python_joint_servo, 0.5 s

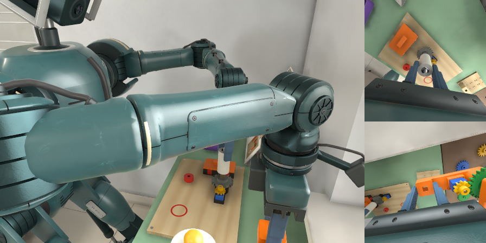R joints 111 35 -107 78 -72 89 -139, 541 -208 933, 0 0 -100, 0 -100 0, 39. L joints 95 34 -93 105 94 -88 100, 436 108 862, 0 0 -100, 50 -87 0, 33. Torso joints 279. Base. Camera 483 -530 1253, -23 88 -42, 97 25 0
right.servo_j([1.930, 0.605, -1.870, 1.363, -1.265, 1.547, -2.432])
right.gripper.move(0.039)
left.servo_j([1.661, 0.590, -1.631, 1.826, 1.642, -1.541, 1.751])
left.gripper.move(0.033)
torso.move(0.279)
base.move(0.000, 0.000, 0.000)

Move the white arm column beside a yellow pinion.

right.servo_j([1.932, 0.601, -1.872, 1.361, -1.267, 1.552, -2.431])
right.gripper.move(0.029)
left.servo_j([1.823, 0.541, -1.540, 1.753, 1.813, -1.686, 1.786])
left.gripper.move(0.024)
